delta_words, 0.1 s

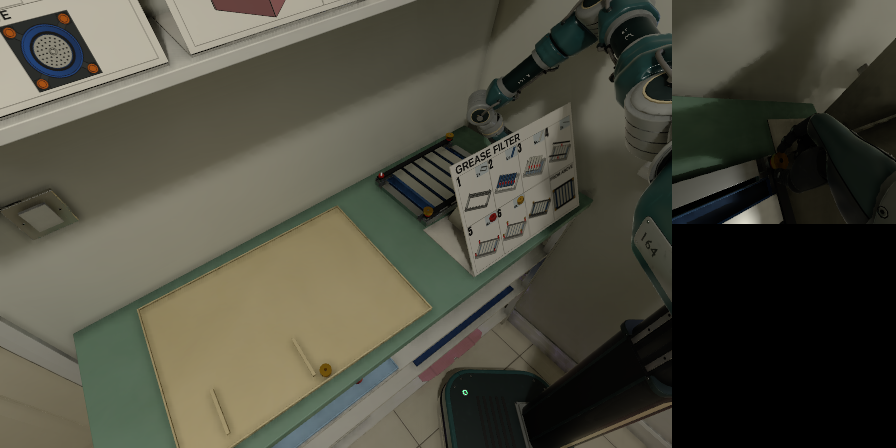R 453 737 847, 0 100 -1, 99 0 -15, 9, tips 9 30 125, 19 64 125, 7 45 70, -10 42 62, -21 41 56. Base. Camera 1649, -5 76 65, 100 7 0

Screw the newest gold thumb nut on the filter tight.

R right 0 close 9t509513496i499488496m500500499r500500500l500500500
